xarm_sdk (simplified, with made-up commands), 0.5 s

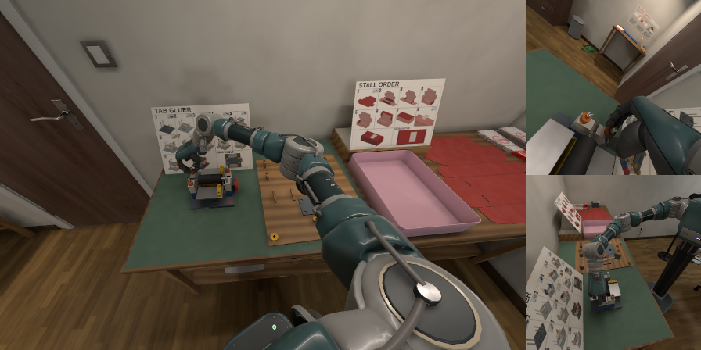R 691 -46 120, 3 4 -100, 43 90 4, 10, tips 14 34 123, 24 59 125, 7 59 125, -10 43 56, -22 42 51. Base. Head -30 47. Camera 124 -43 620, 59 -34 -73, -50 -86 0
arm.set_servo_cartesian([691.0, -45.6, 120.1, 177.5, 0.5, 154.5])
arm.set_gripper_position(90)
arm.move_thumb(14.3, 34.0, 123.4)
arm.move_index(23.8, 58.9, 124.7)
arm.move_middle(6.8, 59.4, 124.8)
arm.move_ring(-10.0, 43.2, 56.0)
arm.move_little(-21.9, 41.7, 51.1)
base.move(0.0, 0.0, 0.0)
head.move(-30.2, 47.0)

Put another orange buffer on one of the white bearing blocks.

arm.set_servo_cartesian([690.9, -45.8, 113.0, 177.5, 0.5, 154.5])
arm.set_gripper_position(0)
arm.move_thumb(16.3, 47.5, 119.5)
arm.move_index(21.8, 52.4, 122.7)
arm.move_middle(5.8, 52.9, 121.8)
arm.move_ring(-10.2, 42.9, 55.6)
arm.move_little(-21.3, 41.0, 51.4)
